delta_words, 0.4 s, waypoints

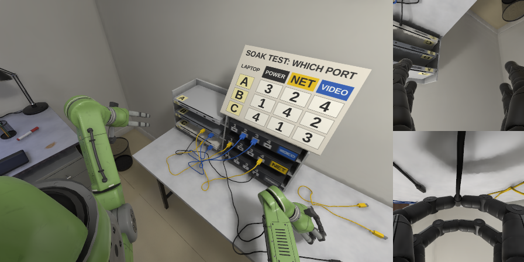R 438 679 234, 78 62 -10, 12 0 99, 5, tips 18 -11 130, 18 11 130, -18 6 129, -18 -5 129. L -274 428 556, 7 66 74, -100 0 9, 126, tips 19 74 147, 18 -74 147, -18 -74 147, -18 74 147. Base. Head 25 41. Camera 1539, 0 66 75, 100 0 0

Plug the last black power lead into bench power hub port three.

R left 91 up 31 away 26 ccw 21 close 5t500510494i500485490m500487492r500513492 L left 1 near 1t500499500i500500500m500501500r500500500 B500500500 E499500
